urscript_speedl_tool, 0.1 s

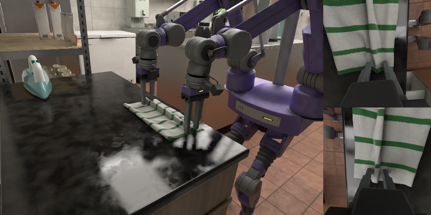R -44 326 775, 0 100 0, -81 0 -58, 26. L 109 325 570, 0 100 0, 81 1 58, 29. Camera 1140, 2 42 91, 100 -4 0

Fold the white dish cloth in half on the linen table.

speedl(in_tool([0.000, -0.006, 0.000, 0.00, 0.00, 0.00]), a=5) # right
rq_move(153) # right
speedl(in_tool([0.000, 0.000, 0.000, 0.00, 0.00, 0.00]), a=5) # left
rq_move(143) # left
